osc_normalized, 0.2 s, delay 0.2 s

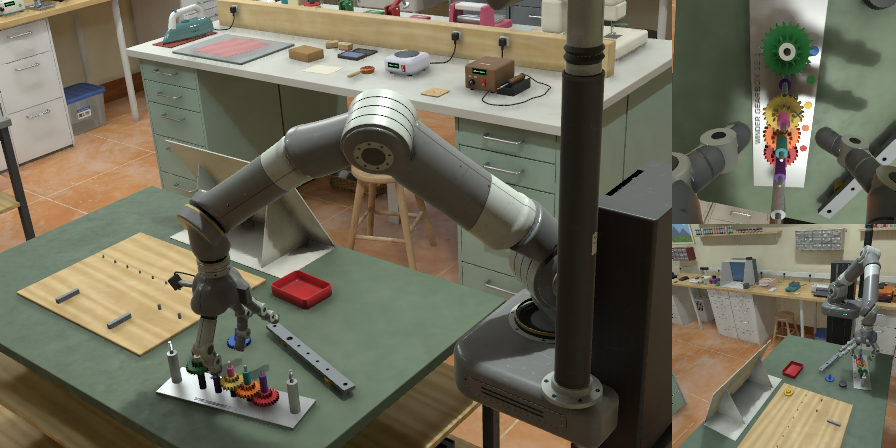R 567 301 108, 0 0 -100, 25 -97 0, 58, tips 0 -42 176, 30 123 158, 0 39 178, -30 122 160. Base. Camera -591 1182 1042, 63 -65 -43, -74 -66 -8

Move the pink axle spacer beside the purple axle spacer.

[0.000, 0.001, -0.065, 0.000, 0.000, 0.000, 0.43, 0.000, 0.018, 0.000, 0.000, 0.000, 0.000, 0.000, -0.019, 0.000, 0.000, 0.000, 0.000, 0.000, 0.000, 0.000]
